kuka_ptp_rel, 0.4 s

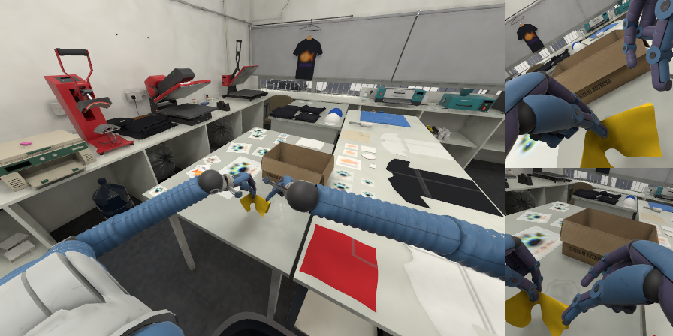R joints 76 19 -86 121 -156 75 -63, 566 234 187, 12 59 -80, 99 -1 14, 24, tips 16 13 144, 15 69 142, 6 35 80, -9 32 71. L joints 1 57 -4 136 37 -57 49, 574 325 136, 33 -31 -89, -94 0 -34, 0, tips 17 -36 144, 15 -50 144, 6 -36 68, -9 -36 58. Torso joints 420. Camera 78 48 648, 73 41 -54, 49 -87 0

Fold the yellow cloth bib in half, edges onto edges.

R: PTP_REL {A1 -3.10, A2 -3.08, A3 -2.41, A4 -3.50, A5 -5.56, A6 1.27, A7 3.00}
R: GRIP(13.7)
R: SET_thumb({thumb_x 0.1, thumb_y 3.5, thumb_z 0.1})
R: SET_index({index_x 0.1, index_y -4.2, index_z -1.0})
